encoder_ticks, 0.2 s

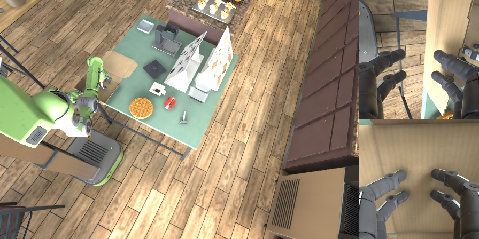R joints -27 2 54 40 140 118 -14, 499 21 778, 0 0 -100, -100 -2 0, 33, tips 18 -24 147, 18 25 147, -18 25 147, -18 -24 147. L joints -55 -38 24 132 113 129 2, 287 52 842, 42 0 -91, 91 1 42, 39, tips 18 28 147, 18 -27 147, -18 -27 147, -18 28 148. Torso joints 676. Base. Camera -22 -723 2064, 38 7 -92, 43 -89 11
1735,2071,2667,2500,3641,3396,1893,33,18,-24,147,18,25,147,-18,25,147,-18,-24,147,1421,1619,2321,3549,3334,3512,2073,39,18,28,147,18,-27,147,-18,-27,147,-18,28,148,676,0,0,2048

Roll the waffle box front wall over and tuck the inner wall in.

1734,2068,2649,2505,3653,3372,1908,38,18,-24,147,18,29,149,-18,29,149,-18,-26,147,1412,1610,2338,3553,3314,3539,2059,40,18,28,147,18,-27,146,-18,-27,147,-18,28,147,675,0,0,2048
